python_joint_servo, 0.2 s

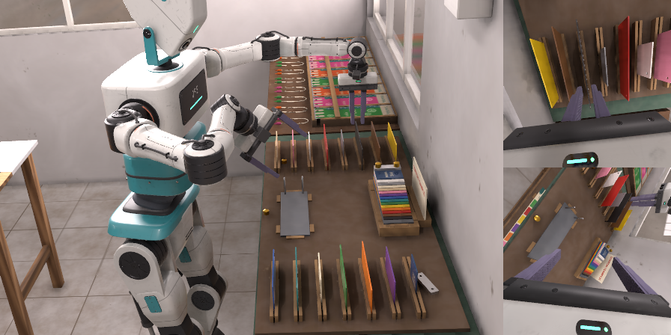R joints 92 34 -89 137 -127 68 -24, 397 26 232, 50 50 -71, 50 51 70, 128. L joints 87 58 -87 57 89 -89 -78, 533 516 129, 0 0 -100, -98 -22 0, 22. Torso joints 400. Base. Camera 783 -1562 1039, -27 85 -46, 96 26 -7
right.servo_j([1.612, 0.600, -1.561, 2.396, -2.222, 1.184, -0.422])
right.gripper.move(0.128)
left.servo_j([1.511, 1.004, -1.524, 0.990, 1.548, -1.549, -1.366])
left.gripper.move(0.022)
torso.move(0.400)
base.move(0.000, 0.000, 0.000)

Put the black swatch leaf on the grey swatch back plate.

left.servo_j([1.489, 0.998, -1.523, 1.007, 1.547, -1.529, -1.343])
